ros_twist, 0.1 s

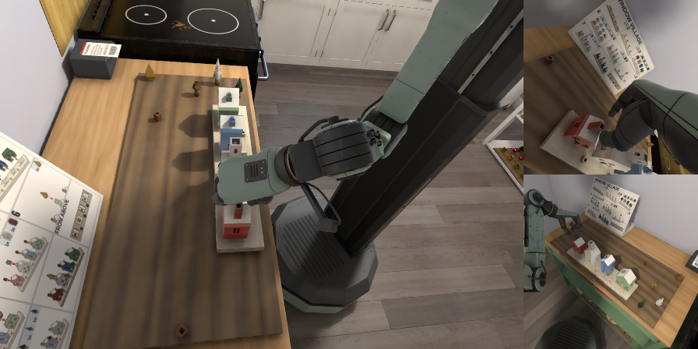R 571 48 177, -14 -32 -94, 92 -40 0, 21, tips 20 28 149, 20 84 150, 8 52 89, -13 48 79. Base. Camera 765 324 695, -41 -47 -78, -86 49 15

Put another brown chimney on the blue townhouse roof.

twist: {linear: {x: 0.070, y: 0.072, z: 0.029}, angular: {x: -0.05, y: 0.00, z: 0.32}}
gripper: {position: 0.021}
thumb: {thumb_x: 0.000, thumb_y: 0.000, thumb_z: 0.000}
index: {index_x: 0.000, index_y: 0.000, index_z: 0.000}
middle: {middle_x: 0.000, middle_y: 0.000, middle_z: 0.000}
ring: {ring_x: 0.000, ring_y: 0.000, ring_z: 0.000}
cmd_vel: {linear: {x: 0.000, y: 0.000}, angular: {z: 0.00}}
